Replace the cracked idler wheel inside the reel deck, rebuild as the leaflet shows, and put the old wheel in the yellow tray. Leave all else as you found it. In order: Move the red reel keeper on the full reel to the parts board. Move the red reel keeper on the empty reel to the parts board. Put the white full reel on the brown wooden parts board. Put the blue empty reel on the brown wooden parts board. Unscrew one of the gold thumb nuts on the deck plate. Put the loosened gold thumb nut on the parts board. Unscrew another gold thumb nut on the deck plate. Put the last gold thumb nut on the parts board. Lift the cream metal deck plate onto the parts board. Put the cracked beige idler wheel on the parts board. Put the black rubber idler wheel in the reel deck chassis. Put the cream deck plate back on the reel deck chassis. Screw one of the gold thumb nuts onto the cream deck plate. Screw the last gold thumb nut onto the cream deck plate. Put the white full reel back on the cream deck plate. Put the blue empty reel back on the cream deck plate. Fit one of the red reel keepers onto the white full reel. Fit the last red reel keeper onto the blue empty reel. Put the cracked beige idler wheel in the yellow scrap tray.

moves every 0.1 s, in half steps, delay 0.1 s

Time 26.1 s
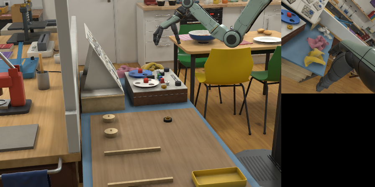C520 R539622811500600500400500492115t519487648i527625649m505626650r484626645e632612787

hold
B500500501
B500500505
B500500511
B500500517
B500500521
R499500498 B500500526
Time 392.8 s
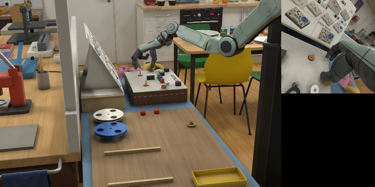C520 R502640738482598502402482512055t519520648i531595650m508595650r487548580e605599680

R515478496498476491500t500506500i500490500m500490500
R524488505498474491500t500509500i500489500m500494500
R530500510500472490500t500508500i500495500m500494500
R528502514500472490500t500502500i500496500m500495500
R527502515500474490500t500502500
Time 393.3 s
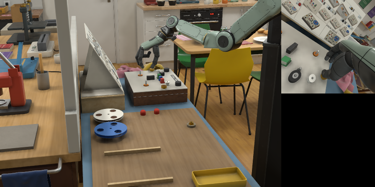C520 R509638739491600499401491487034t519529648i531583650m508583650r487548580e603592687

R523504517502474489500t500503499i499497499m500498499r500500499
R519512515503472490500t500499500i500499500r500501500
R512522509503474490500t500499500r500500501
R505526504501480492500t501507499i500497500m500496499r500500499
R500512500502490496500t501515497i499493498m499493498r500500496
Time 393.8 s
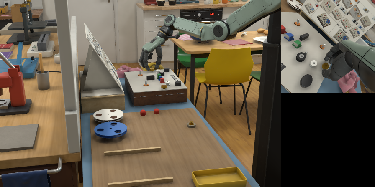C520 R513642742500600500407499463030t520531648i531580650m508580649r487548580e598581695

R502502499t500499501i500501500m500501501r500499500
R502498499500500500500r500500502
Ri500500501m500500501
Rt500498500i500494500m500495500
hold
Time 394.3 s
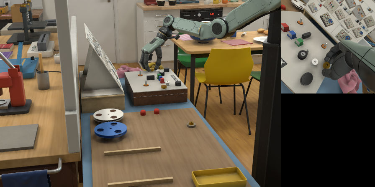C520 R513642742500600500408500462027t519531649i531577650m508577650r487548580e598581696

Ri500496500m500496500
Rm500500501
Rt500508499i500498499m500498499r500500499
Rt501515497i499495498m500494497r500500496
Rt502520495i499492497m499491496
Rr500500496
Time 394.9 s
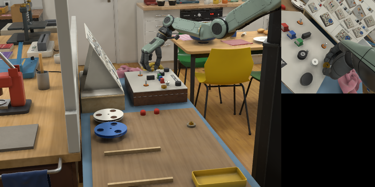C520 R513642742500600500407500462018t520537648i531573649m508574649r487549577e598581696

Rt501517495i499491497m500490496r500500497
Ri498490497r500500497
R500500500r500501497
R500502500500510500500r500501497
R500502500500530500500
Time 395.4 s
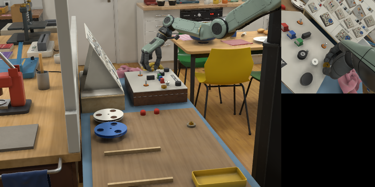C520 R513642742500600500406500465017t520537648i531572649m509574649r487549572e598582695

R502500499500546500500r500501497
R500500500500552500500
R500502500500558500500
R500500500501564502500i499492498r500501498
R500500500501566502500
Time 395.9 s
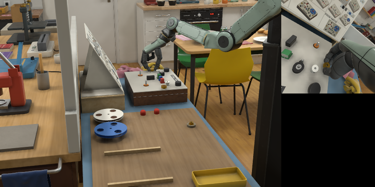C520 R513642742500600499401500517017t519537648i531572649m509574649r487551568e605597683

R500502500502564499500
R500502500502564499500
R500500500500564500500
R500500500500564500500
R500502500502564499500
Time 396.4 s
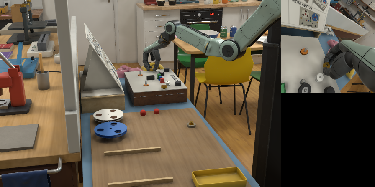C520 R513642742499600499430500571017t519537648i531572649m509574649r487551567e605602673

R500500500502564499500t504517495i498492497m499491497
R500500500500566500500
R500500500499564498500
R500500500500540497500
R500500500502514499500
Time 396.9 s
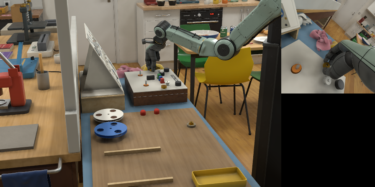C520 R513642742500600500478500598016t519537648i531572649m508573649r487551567e597599669

hold
hold
Rt502510497i499495498m500496498
R500498500500494500500t500501500i500499500m500499500
R500500500500470500500t500499500i500501500m500501500
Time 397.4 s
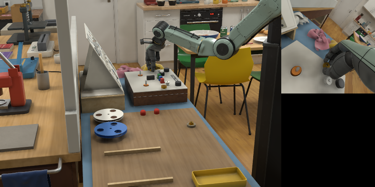C520 R513642742500600500478500598017t519536648i531572649m508573649r487551567e597599669

R500500500500446500500
R500502500500436500500t500500499i500501500m500501500
R500502500500434500500t500499500i500501500m500501500
R501500502498436501500t499497500i500503500m500504500
R501500502498436501500i500503500m500503500
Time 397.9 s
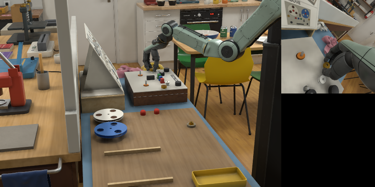C520 R513643742501600500428500569023t520533648i531575650m508576650r487551567e604602673

R502500499498434501500t500499500
R502498499498436501500i500502500m500501500r500499502
R501498502498436501500m500502500
R501500502498434501500i500502500r500499506
R500500500498434501500r500499506
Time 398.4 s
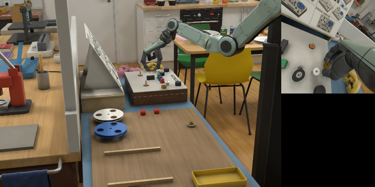C520 R513643742500600501401500513028t520532648i531579650m508579650r487550570e605596683

R500498500498440501500i499501500m500501500r500499507
R500498500497448500500r500499505
R500500500497452500500r500499504
R500500500500460500500t500501500i500498500m500497500r500499503
R501498502500478500500t500505500i500495500m500495500
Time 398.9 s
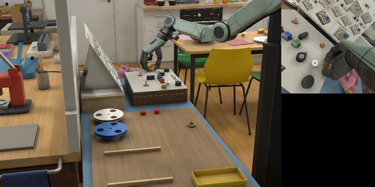C520 R513643742500600501407500464028t520532648i530579650m508579650r487548579e598582695

R502498499t500508500i500496500m500495500r500500501
Rt500505500i500496500m500495500
R500500500500510500500t500497500i500496500m500498500
R500500500500530500500t500497500i500498500m500500499
R502500499500546500500t500507498m500497498r500500499
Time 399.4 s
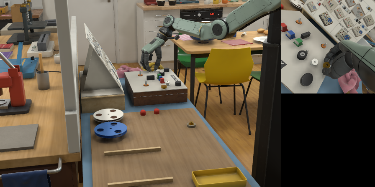C520 R513642742500600500404500471022t520534649i531574650m508575650r487548580e599585693

R502500499500552500500t501516496i499495498m500493497r500500497
R500500500500556500500t502522494i498492497m500490497r500500496
R500500500500562500500t502519495i498491497r500500496
R500500500501566502500r500500496
R500500500503566500500m499491496r500500497
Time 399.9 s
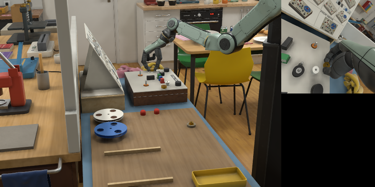C520 R513643742500600499404500527016t519538648i530574650m508573650r487548575e605599680

R500500500502564499500r500501497
R498500501500564500500r500501497
R498500501500564500500
R498500501502564499500t502518494r500501497
R498500501502564499500
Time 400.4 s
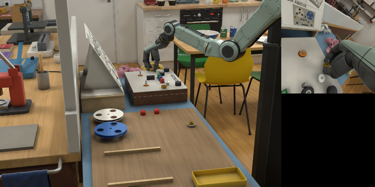C520 R513643742500600500438500579016t519538648i530574650m507573649r487550570e604602671

R498500501502566499500
R501500502500568500500r500502498
R501500502499568498500
R500500503500570497500
R501500502500560497500
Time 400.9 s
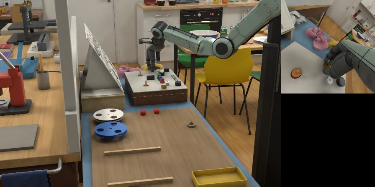C520 R513643742499600500499500600016t519538648i530573650m507572649r487552567e592595669

R501498502500532497500
hold
R501498502500502500500
hold
hold
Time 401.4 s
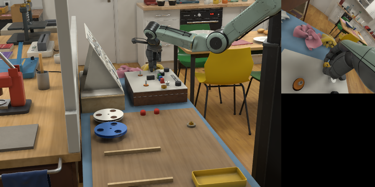C520 R513643742500600500514500599016t519538648i530573650m507572649r487552567e589592670

Rt501512497i499495499m500496499
R501498502500494500500t500502500i500499500m500499500
R501498502500468500500t500499500i500501500m500501500
R501500502499440498500
R503502500500430500500t500500499i500501500m500501500
R502502499498430501500i500501500m500501500
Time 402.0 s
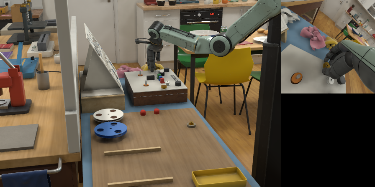C520 R513642742501600500484500599021t520535649i530574650m507574649r487552567e597599669

R500500500498432501500t499498500i500504500m500504500
R500500500498432501500t499497500i500504500
R500502500498434501500
R500500500498434501500t500499500m500502500r500498504
R502500499498434501500m501502500r500497507
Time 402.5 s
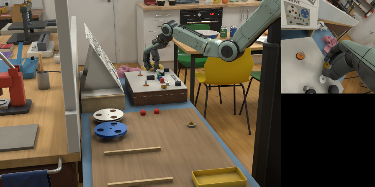C520 R513643742501600500428501569028t519532648i531579650m507578649r487552567e605602674

R500500500500434503500i500501500r500497509
R500500500498434501500r500499507
R500500500498434501500r500500505
R500500500498434501500
R502500499498436501500
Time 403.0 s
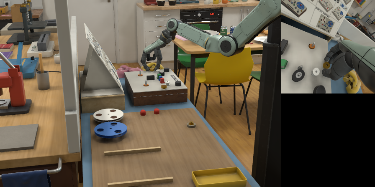C520 R513643742500600501401500513029t519532648i531580650m508580649r487549578e604595684

R502500499498444501500
R500500500497448500500
R499500498497452500500i500499500r500500501
R500498500498468501500t500504500i500496500m500496500
R501498502500488500500t500507500i500495500
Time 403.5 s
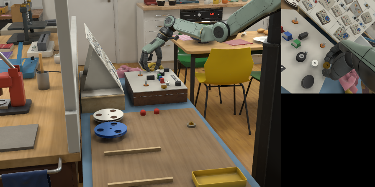C520 R513643742500600500407500464028t519532648i530580650m508579649r487549579e598581695

R502498499t500504500i500495500m500496500
R500500497500502500500t500499500i500495500m500496500
R499500498500518500500i500500499m500496500
R500500500500540500500t501506499i500498499m500499500r500500499
R502500499500550500500t502515496i499495498m500497498r500500497
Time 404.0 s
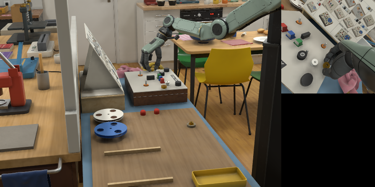C520 R513642742500600500404500471021t519534649i531575650m508574650r487549580e600586692

R502500499500554500500t502522494i499491498m499493497r500500496
R500500500501560502500t503520494i499491497m499491496
R499500498501564502500i498491497r500500497
R497500500500566500500i498490497r500500497
R497498500500566500500r500500497
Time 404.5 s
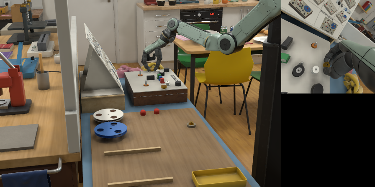C520 R514643742500600499404500527016t517538648i531573649m507573649r487549575e606599679

R498498501502564499500r500501497
R498500501502564499500
R498498501502566499500t506518495r500501497
R498498501502564499500
R500500503502566499500t508518495r500501497
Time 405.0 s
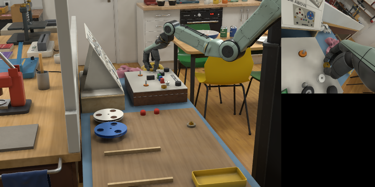C520 R513643742500600499438501578015t516539648i532572649m507573649r487550570e603602671

R501500502502568499500t509517495i498493498m500493497
R501498502502568499500t509519495i497492498m500492497r500501498
R501500502502570499500t510519494
R502500503500570497500
R504498502500548497500t511519494
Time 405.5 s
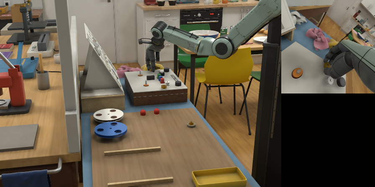C520 R513643742499600500498500600016t514538648i531571650m508575650r487551567e591594670

R503498500500520500500
hold
Rt512520494i498490496m500494497
hold
hold
Rt510517495i498491497m500496498
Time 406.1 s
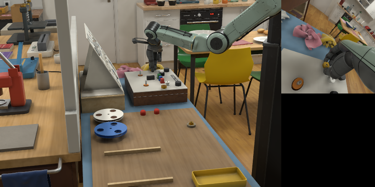C520 R514643742500600500513500599016t516537648i531573650m508571648r487551567e589592670

R497498502500500500500t504507499i499496499m500499500
Rt499500500i500500501m500501500
Rt500499500i500501500
R497500500m500501500
Rt501500500i500501500m500501500
Rt502499500i500503500m500503500
Rt503495500i500507500m500507500r500499502
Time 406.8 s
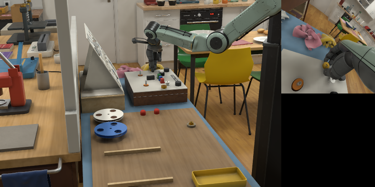C520 R514642742500600500514500599021t515535649i531575650m508573649r487551567e589592670

Rt504494500m500509501r500499506
Rt503496500m500506501r500499506
Rt502499500i500502500r500499507
Rt501501500r500499506
Rr500499505
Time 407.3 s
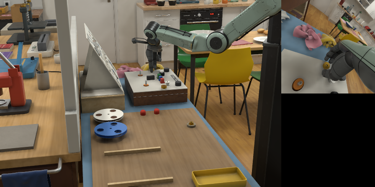C520 R513642742500600500513500599034t519529649i531582650m508582649r487549575e589592670

Rr500499503
hold
hold
Rt500502500i500498500m500498500
R500498500500494500500t501505499i500496499
R500500500500470500500t500501500i500498500m500500501
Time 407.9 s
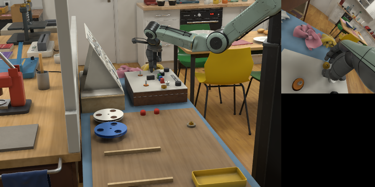C520 R513642742500600500513500599031t519531649i531581650m508581649r487548579e589592670

R500502500500442500500t500503500i500498500m500499500
R503500500500432500500t500498500i500501500
R503500500500432500500t500499501m500499500
R501500502498432501500t500499500i500501500
R500500500498432501500
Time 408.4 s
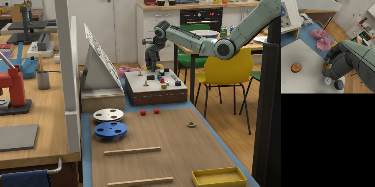C520 R513643742501600500458500591029t520532649i531580650m508580650r487548579e601601670

R500500500500446503500t500503500i500498500m500497500
R500498500500474503500t500504500i500494500m500495500
Rt500504500i500495500m500495500
Rt500499500i500495500m500495500
R500500500500514500500i500495500m500495500
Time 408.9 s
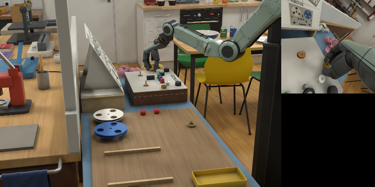C520 R513642742500600500432500574021t520535649i531575650m508575650r487548579e604602672

R500500500500540500500t500508498i499497499m500497498
R502502499500558500500t501517496i499494498m500494497r500500497
R502502499500566500500t502524493i498491497m500490495r500500496
R500500500502568499500t503521494i498491497
R501500502500570497500i498489496m499489495r500500497
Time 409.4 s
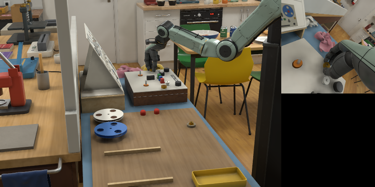C520 R513643742499600500472500596016t516538648i531572650m508574649r487548576e597599669

R501500502499570498500t508520494m499488495r500500497
R504498502502548499500t512520494i498491497r500500497
R502498499502518499500t513521494r500501497
Rt513521494r500501497
Ri497489496m500494497r500501497
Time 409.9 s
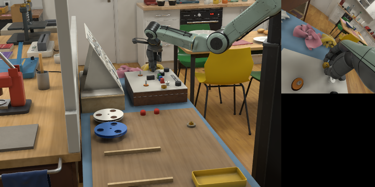C520 R514643742500600500513500599014t514538648i532572650m508570648r487549571e589592670

hold
Rt513521493r500501498
Rt511518494i498490496m499495498
Rt505508498i499496498m500498499r500501500
Rt500499500i500499500m501500500r500499501
Ri500500501m500501500
Rt500499500i500501500m500501500
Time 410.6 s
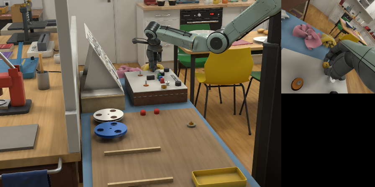C520 R514643742500600500514500599017t513536648i532574650m508571648r487549569e589592670

hold
Rt501498500i500502499m500503500
Rt502494500i500506500m500509500r500500502
Rt505492501i499507501m500512501r500499506
Rt505495501r500499507
Rt503499500m500503501r500499507
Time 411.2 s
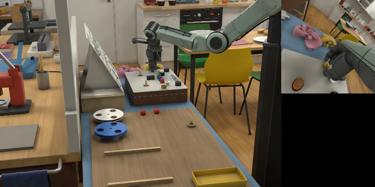C520 R513643742500600500513500599033t517529648i531581650m508581649r487549573e589592670

Rt501501500i500501500
Rt501501500r500500503
hold
hold
R500476500t500497500i500503500m500503500
